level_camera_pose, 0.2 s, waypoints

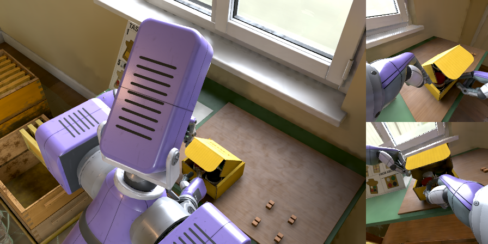R -2 1011 705, -42 62 67, 84 -1 54, 0, tips 33 78 94, 29 110 121, 5 40 64, -10 37 59. L 20 949 810, 18 88 -44, -93 0 -37, 0, tips 9 -51 121, 19 -40 121, 6 -45 63, -10 -43 56. Base. Camera 1071, 0 72 69, 100 0 0
R499753426458562567584499554000t500500500i500500500m500500500r500500500 L505737453518588456407500463000t500500500i500500500m500500500r500500500 B500500500

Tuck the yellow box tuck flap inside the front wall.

R500753427458562566584500554000t500501500 Lt508488496i502509495
